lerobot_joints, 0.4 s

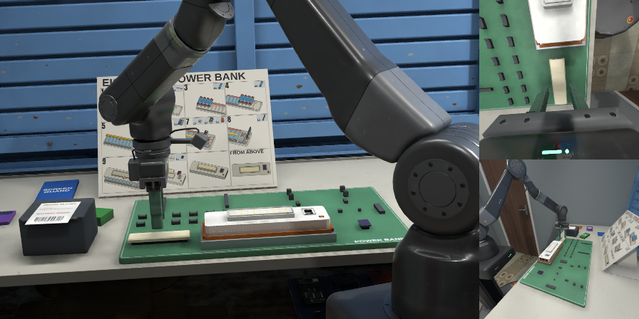R joints -38 52 75 0 53 -39, 544 297 60, -1 0 -100, -97 23 0, 41. Torso joints 474. Camera -613 470 476, 93 -27 -26, -29 -96 -4
{"j1.pos": -38.1, "j2.pos": 51.6, "j3.pos": 75.4, "j4.pos": 0.1, "j5.pos": 53.2, "j6.pos": -38.8, "grip.pos": 38, "t1.pos": 474.4}

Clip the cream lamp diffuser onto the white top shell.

{"j1.pos": -38.1, "j2.pos": 52.4, "j3.pos": 75.6, "j4.pos": 0.1, "j5.pos": 52.0, "j6.pos": -38.8, "grip.pos": 38, "t1.pos": 474.4}
